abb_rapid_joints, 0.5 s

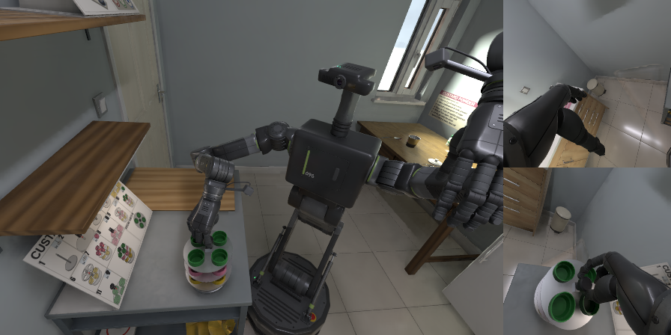R joints 61 46 -47 115 53 -89 39, 488 -190 192, 0 -1 -100, 97 23 0, 3, tips 0 34 124, 31 59 125, 7 45 69, -10 41 63, -21 40 56. L joints 131 40 -67 80 88 -115 40, 421 245 579, 0 0 -100, -100 0 0, 96, tips 15 12 123, 21 -106 124, 4 -106 125, -13 -107 122, -28 -104 102. Torso joints 325. Base. Camera 823 132 783, -72 -42 -56, -55 83 9
T_ROB_R: MoveAbsJ [60.8,46.1,-46.7,114.7,53.3,-88.5,38.8], vmax, fine, tool0;
T_ROB_R: g_MoveTo 2.8;
T_ROB_R: Set_thumb [0.3,34.1,124.2];
T_ROB_R: Set_index [31.1,59.3,124.8];
T_ROB_R: Set_middle [6.6,44.6,69.2];
T_ROB_R: Set_ring [-9.9,41.1,62.5];
T_ROB_R: Set_little [-21.2,40.5,56.5];
T_ROB_L: MoveAbsJ [130.9,40.2,-66.9,80.2,87.6,-114.7,39.7], vmax, fine, tool0;
T_ROB_L: g_MoveTo 96.0;
T_ROB_L: Set_thumb [15.0,12.0,123.1];
T_ROB_L: Set_index [21.1,-105.7,124.2];
T_ROB_L: Set_middle [4.0,-106.2,125.3];
T_ROB_L: Set_ring [-12.5,-106.9,121.5];
T_ROB_L: Set_little [-28.1,-104.4,102.2];
Set_torso [325.2];
Set_base [0.0,0.0,0.0];

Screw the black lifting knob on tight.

T_ROB_R: g_MoveTo 0.0;
T_ROB_R: Set_thumb [12.9,36.3,122.5];
T_ROB_R: Set_index [21.1,56.0,122.3];
T_ROB_R: Set_middle [6.6,44.6,68.4];
T_ROB_R: Set_ring [-10.0,41.1,61.7];
T_ROB_R: Set_little [-21.6,40.5,56.6];
Set_base [0.2,0.1,0.0];
